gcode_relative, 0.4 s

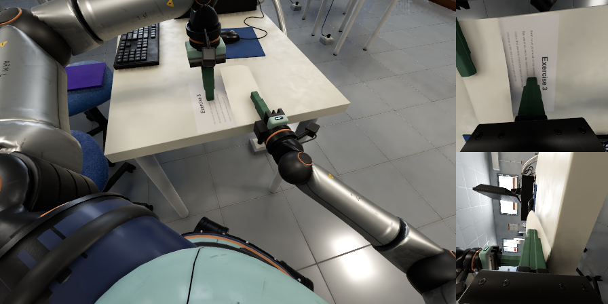R 485 167 756, 70 71 -2, -2 0 -100, 0. L 434 279 753, 1 2 -100, -70 71 1, 0. Camera 102 35 1083, 49 27 -83, 49 -87 0

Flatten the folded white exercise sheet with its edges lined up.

T1 G91 G1 X-0.3 Y-0.1 Z-7.9 A0.0 B0.0 C0.0 S0.1
T2 G91 G1 X0.0 Y0.0 Z0.0 A0.0 B0.0 C0.0 S0.2
